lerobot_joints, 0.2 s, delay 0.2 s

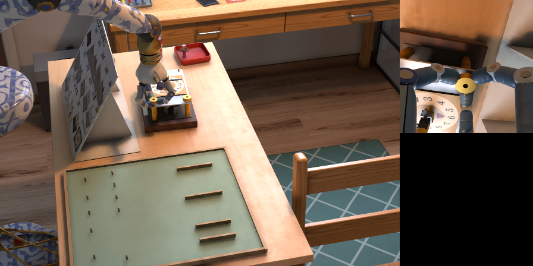R joints 30 54 41 91 -43 52 -132, 576 -22 85, 0 0 -100, -94 35 0, 19, tips 0 -18 131, 16 7 131, -14 8 131. Torso joints 582. Base. Camera 420 -1661 1183, 14 79 -59, 98 -19 -2
{"j1.pos": 30.0, "j2.pos": 54.5, "j3.pos": 41.4, "j4.pos": 90.7, "j5.pos": -43.1, "j6.pos": 51.7, "j7.pos": -132.3, "grip.pos": 13, "thumb_x.pos": 0.0, "thumb_y.pos": -18.3, "thumb_z.pos": 130.9, "index_x.pos": 15.7, "index_y.pos": 7.3, "index_z.pos": 130.9, "middle_x.pos": -14.0, "middle_y.pos": 7.9, "middle_z.pos": 131.2, "t1.pos": 581.7, "forward.pos": 0.0, "left.pos": 0.0, "turn_left.pos": 0.0}

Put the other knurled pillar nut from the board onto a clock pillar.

{"j1.pos": 22.5, "j2.pos": 50.8, "j3.pos": 29.7, "j4.pos": 90.0, "j5.pos": -31.4, "j6.pos": 47.5, "j7.pos": -86.4, "grip.pos": 3, "thumb_x.pos": 0.0, "thumb_y.pos": -11.2, "thumb_z.pos": 127.4, "index_x.pos": 6.6, "index_y.pos": 1.5, "index_z.pos": 125.9, "middle_x.pos": -6.1, "middle_y.pos": 1.8, "middle_z.pos": 126.1, "t1.pos": 581.5, "forward.pos": 0.1, "left.pos": -0.2, "turn_left.pos": 0.0}
